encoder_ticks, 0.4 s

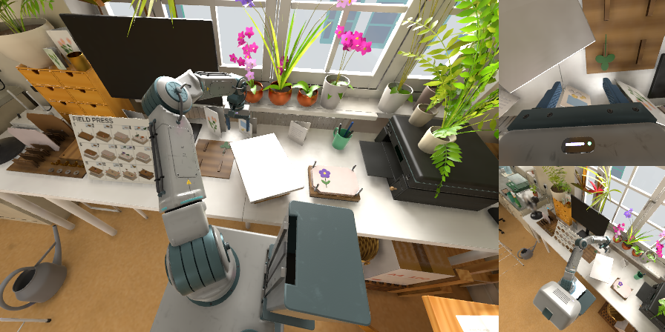R joints 59 62 -50 74 48 66 -25, 112 -625 138, 0 0 -100, 100 4 0, 80. Torso joints 507. Base. Head -80 53. Camera -64 76 775, 10 -60 -80, -99 -17 0
2717,2749,1476,2889,2590,2800,1761,80,507,0,0,2048,1135,2647

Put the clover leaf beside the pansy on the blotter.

2647,2798,1505,2929,2639,2725,1793,80,507,0,0,2048,1135,2647
